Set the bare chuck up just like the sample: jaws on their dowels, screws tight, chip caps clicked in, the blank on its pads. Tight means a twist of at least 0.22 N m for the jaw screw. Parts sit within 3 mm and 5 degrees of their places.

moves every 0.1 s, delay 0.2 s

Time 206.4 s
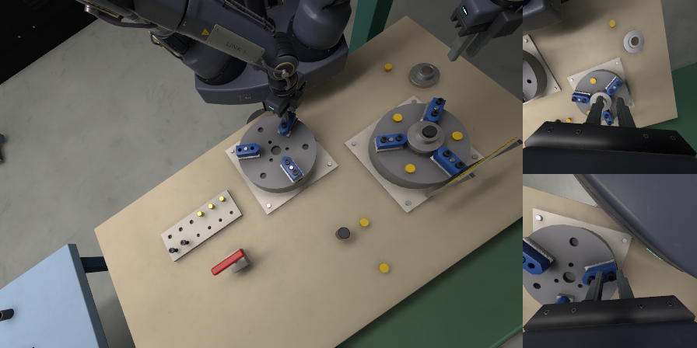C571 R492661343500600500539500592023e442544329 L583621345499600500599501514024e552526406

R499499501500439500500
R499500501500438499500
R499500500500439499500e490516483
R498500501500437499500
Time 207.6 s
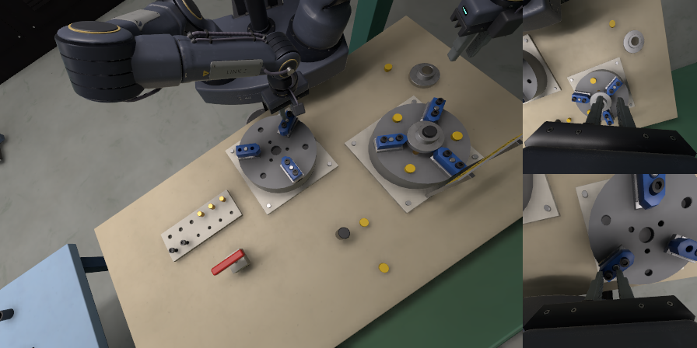C571 R491661343500600500417499444023e433561312 L583621345499600500599501514024e552526406

R499500501500460500500
R499499500500483500500
hold
hold
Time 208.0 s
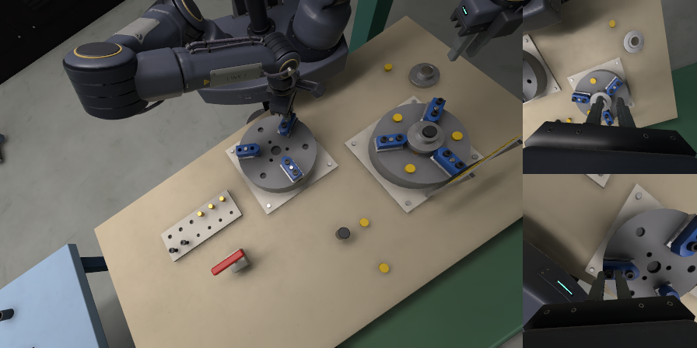C571 R492661343500600500471500404016e431567309 L583621345499600500599501514024e551526407

hold
hold
R499499500499525500500
R499499500499550500500e504488507
R499499499499563501500
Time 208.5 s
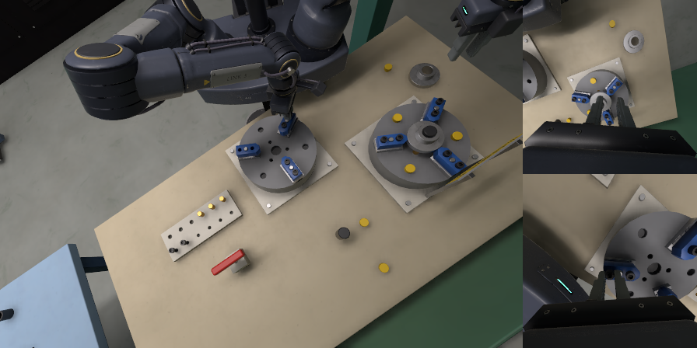C571 R492661343500600500461500408015e431566309 L583621345499600500599501514024e552526406

R498499499500564501500
R498499498499563501500
R497499498499564501500e506484512
R497500498499565502500
